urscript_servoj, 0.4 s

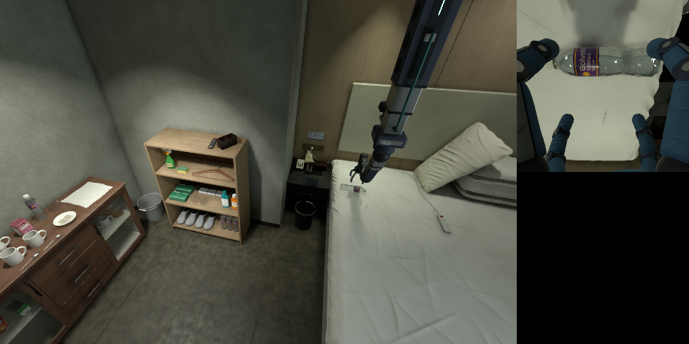R joints -1 20 85 1 -105 -45, 414 4 151, 0 0 -100, 71 71 0, 125, tips 0 -70 147, 71 0 147, 0 71 147, -71 0 147. Torso joints 407. Base. Camera -1510 470 1529, 78 20 -60, 25 -97 0
servoj([-0.0107, 0.3480, 1.4749, 0.0096, -1.8249, -0.7828])
rq_move(42)
set_thumb([0.000, -0.070, 0.147])
set_index([0.071, 0.000, 0.147])
set_middle([0.000, 0.071, 0.147])
set_ring([-0.071, 0.000, 0.147])
set_torso([0.407])
set_base([0.000, 0.000, 0.0000])

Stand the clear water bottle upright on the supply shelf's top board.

servoj([-0.0062, 0.4069, 1.1104, -0.0319, -1.5168, -0.7463])
rq_move(43)
set_index([0.070, 0.000, 0.147])
set_base([0.000, 0.000, -0.0001])
